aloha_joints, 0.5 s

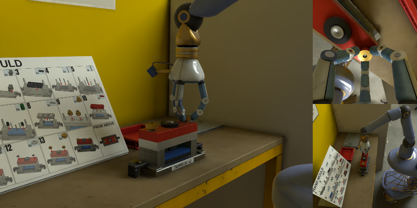R joints -17 14 3 107 -1 58 92, 454 135 116, 1 0 -100, 31 -95 0, 24, tips 0 -20 145, 17 9 145, -17 10 145. Torso joints 445. Base. Camera -137 834 295, 70 -70 -16, -71 -71 1
[-0.288, 0.246, 0.052, 1.866, -0.021, 1.018, 1.600, 0.17, 0.000, -0.020, 0.145, 0.017, 0.009, 0.145, -0.017, 0.010, 0.145, 0.445, 0.000, 0.000, 0.000]

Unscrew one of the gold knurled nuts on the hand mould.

[-0.156, 0.251, 0.205, 1.860, -0.062, 1.027, 0.504, 0.06, 0.000, -0.013, 0.142, 0.005, 0.001, 0.139, -0.004, 0.005, 0.139, 0.445, 0.000, 0.000, 0.000]
